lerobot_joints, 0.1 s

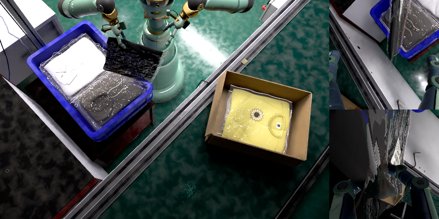R joints 89 54 -52 120 88 -92 -110, 396 -133 619, 44 32 -84, -90 18 -40, 1, tips 0 -8 96, 0 3 95. L joints 111 47 -73 113 105 -67 69, 388 33 670, 34 -61 -71, -93 -8 -37, 83, tips 0 50 97, 0 -50 96. Torso joints 385. Camera 974 -11 1486, -33 4 -94, 2 100 4
{"right_j1.pos": 88.9, "right_j2.pos": 54.1, "right_j3.pos": -51.9, "right_j4.pos": 119.6, "right_j5.pos": 88.3, "right_j6.pos": -92.0, "right_j7.pos": -109.7, "right_grip.pos": 1, "right_thumb_x.pos": 0.0, "right_thumb_y.pos": -8.2, "right_thumb_z.pos": 96.3, "right_index_x.pos": 0.0, "right_index_y.pos": 3.4, "right_index_z.pos": 95.0, "left_j1.pos": 110.6, "left_j2.pos": 47.4, "left_j3.pos": -73.5, "left_j4.pos": 113.4, "left_j5.pos": 104.6, "left_j6.pos": -67.0, "left_j7.pos": 69.0, "left_grip.pos": 100, "left_thumb_x.pos": 0.0, "left_thumb_y.pos": 49.7, "left_thumb_z.pos": 96.6, "left_index_x.pos": 0.0, "left_index_y.pos": -49.7, "left_index_z.pos": 96.4, "t1.pos": 384.9}

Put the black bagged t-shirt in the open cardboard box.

{"right_j1.pos": 88.8, "right_j2.pos": 52.0, "right_j3.pos": -51.9, "right_j4.pos": 118.7, "right_j5.pos": 87.8, "right_j6.pos": -90.8, "right_j7.pos": -110.2, "right_grip.pos": 0, "right_thumb_x.pos": 0.0, "right_thumb_y.pos": 5.5, "right_thumb_z.pos": 89.0, "right_index_x.pos": 0.0, "right_index_y.pos": -13.8, "right_index_z.pos": 84.6, "left_j1.pos": 110.4, "left_j2.pos": 45.8, "left_j3.pos": -73.2, "left_j4.pos": 113.4, "left_j5.pos": 104.9, "left_j6.pos": -66.8, "left_j7.pos": 68.6, "left_grip.pos": 100, "left_thumb_x.pos": 0.0, "left_thumb_y.pos": 49.7, "left_thumb_z.pos": 96.6, "left_index_x.pos": 0.0, "left_index_y.pos": -49.7, "left_index_z.pos": 96.4, "t1.pos": 384.9}
